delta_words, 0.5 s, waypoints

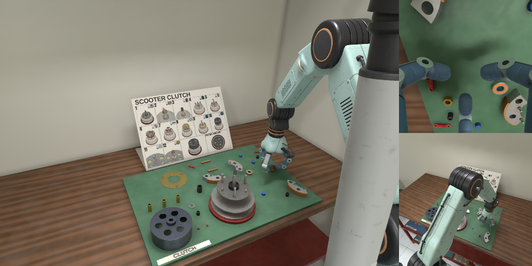R 284 598 824, 0 100 0, -99 0 12, 40, tips 0 -28 133, 24 14 132, -24 14 133. Base. Camera 654, 1 48 88, 100 -1 0

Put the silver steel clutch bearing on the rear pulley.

R left 30 up 25 away 10 tipaway 0 open 1t500500500i500500501m500500500 B500500500
